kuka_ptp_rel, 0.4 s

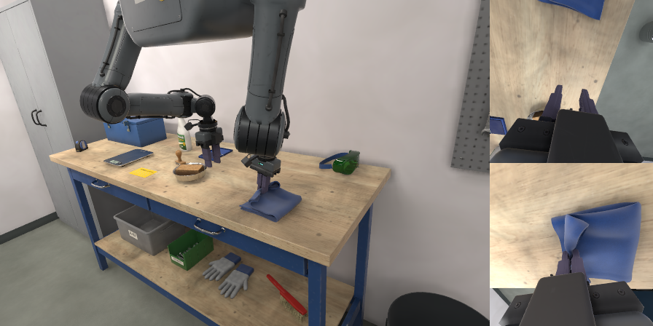R joints -9 -7 -42 80 9 -72 22, 256 87 54, -4 17 -98, 16 -97 -18, 7. L joints -39 -4 16 123 -51 -80 -43, 180 269 137, 0 0 -100, -98 -18 0, 35. Torso joints 757. Base. Camera -385 -606 528, 59 72 -37, 75 -66 -8

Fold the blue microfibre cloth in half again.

R: PTP_REL {A1 0.66, A2 -0.79, A3 0.51, A4 -3.19, A5 -0.34, A6 2.07, A7 0.04}
R: GRIP(30.0)
